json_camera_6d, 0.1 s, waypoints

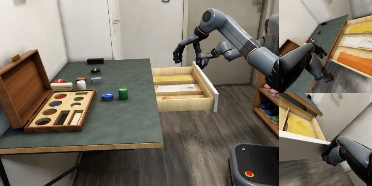R 432 -173 1690, -14 84 53, -78 -42 47, 0, tips 16 44 122, 24 51 125, 6 50 124, -13 51 121. L 228 -152 1117, 5 91 41, 83 20 -53, 72, tips 17 -2 124, 28 -91 125, 6 -91 125, -17 -91 121. Base. Camera 1296, -4 -91 -41
{"right": {"position": [0.432, -0.173, 1.690], "rotation": [-0.612, 0.347, -0.711, -0.779, -0.420, 0.466], "gripper": 0.000, "thumb": [0.016, 0.044, 0.122], "index": [0.024, 0.051, 0.125], "middle": [0.006, 0.050, 0.124], "ring": [-0.013, 0.051, 0.121]}, "left": {"position": [0.228, -0.152, 1.117], "rotation": [0.562, -0.363, 0.743, 0.826, 0.197, -0.529], "gripper": 0.072, "thumb": [0.017, -0.002, 0.124], "index": [0.028, -0.091, 0.125], "middle": [0.006, -0.091, 0.125], "ring": [-0.017, -0.091, 0.121]}, "base": [0.000, 0.000, 0.000]}

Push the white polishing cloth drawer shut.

{"right": {"position": [0.409, -0.171, 1.688], "rotation": [-0.584, 0.349, -0.733, -0.789, -0.455, 0.413], "gripper": 0.000, "thumb": [0.021, 0.066, 0.111], "index": [0.023, 0.037, 0.117], "middle": [0.006, 0.043, 0.120], "ring": [-0.013, 0.051, 0.121]}, "left": {"position": [0.228, -0.152, 1.118], "rotation": [0.563, -0.360, 0.744, 0.825, 0.197, -0.530], "gripper": 0.073, "thumb": [0.017, -0.002, 0.123], "index": [0.027, -0.091, 0.125], "middle": [0.006, -0.091, 0.125], "ring": [-0.017, -0.091, 0.121]}, "base": [0.000, 0.000, -0.001]}
